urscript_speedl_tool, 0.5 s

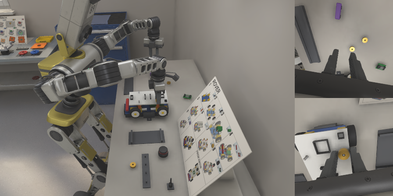R 35 647 866, -1 100 0, 14 0 -99, 31. L 24 572 1196, 0 100 -1, 96 0 -29, 26. Base. Camera 753, -2 59 81, 100 3 0

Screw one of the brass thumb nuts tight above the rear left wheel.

speedl(in_tool([-0.001, 0.001, -0.001, -0.01, 0.01, -2.14]), a=5) # right
rq_move(184) # right
speedl(in_tool([0.000, 0.000, 0.000, 0.00, 0.00, 0.00]), a=5) # left
rq_move(195) # left
set_base([0.000, 0.000, 0.000])
